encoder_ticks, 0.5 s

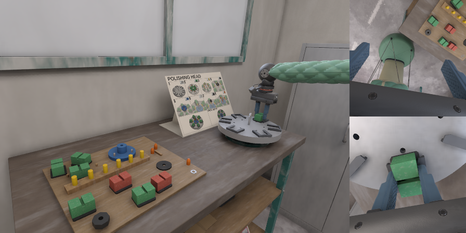R joints 83 118 -90 97 93 -83 -87, 306 -954 93, 0 1 -100, 91 -41 0, 32. L joints 118 25 -80 98 -61 107 -100, 637 -24 530, 0 0 -100, 0 -100 0, 110. Torso joints 640. Camera 272 71 401, 42 -84 -33, -89 -46 4
2991,3390,1019,3154,3101,1106,1059,32,3387,2338,1141,3168,1354,3261,906,110,640

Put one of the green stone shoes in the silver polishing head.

2990,3390,1018,3146,3103,1109,1050,20,3388,2337,1141,3167,1355,3262,906,110,641
